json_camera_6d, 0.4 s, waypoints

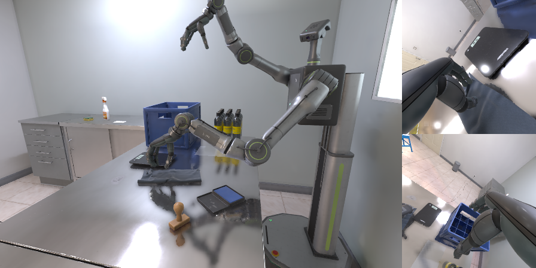R -34 -478 1085, 1 97 26, -97 -5 23, 114, tips 18 -13 147, 25 124 148, 5 125 149, -15 125 145, -33 123 122. L -189 144 944, -10 99 8, 91 12 -40, 39, tips 18 -27 148, 25 -84 149, 5 -85 149, -15 -85 144, -33 -87 130. Camera 426, -1 -97 -25
{"right": {"position": [-0.034, -0.478, 1.085], "rotation": [-0.238, 0.251, -0.938, -0.971, -0.049, 0.234], "gripper": 0.114, "thumb": [0.018, -0.013, 0.147], "index": [0.025, 0.124, 0.148], "middle": [0.005, 0.125, 0.149], "ring": [-0.015, 0.125, 0.145], "little": [-0.033, 0.123, 0.122]}, "left": {"position": [-0.189, 0.144, 0.944], "rotation": [0.402, -0.034, 0.915, 0.910, 0.124, -0.396], "gripper": 0.039, "thumb": [0.018, -0.027, 0.148], "index": [0.025, -0.084, 0.149], "middle": [0.005, -0.085, 0.149], "ring": [-0.015, -0.085, 0.144], "little": [-0.033, -0.087, 0.130]}}

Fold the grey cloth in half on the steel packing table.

{"right": {"position": [-0.034, -0.478, 1.086], "rotation": [-0.238, 0.250, -0.938, -0.971, -0.048, 0.233], "gripper": 0.114, "thumb": [0.018, -0.013, 0.147], "index": [0.025, 0.124, 0.148], "middle": [0.005, 0.125, 0.149], "ring": [-0.015, 0.125, 0.145], "little": [-0.033, 0.123, 0.122]}, "left": {"position": [-0.239, 0.150, 0.939], "rotation": [0.399, -0.027, 0.917, 0.910, 0.134, -0.392], "gripper": 0.039, "thumb": [0.018, -0.027, 0.148], "index": [0.025, -0.084, 0.149], "middle": [0.005, -0.085, 0.149], "ring": [-0.015, -0.085, 0.144], "little": [-0.033, -0.087, 0.130]}}
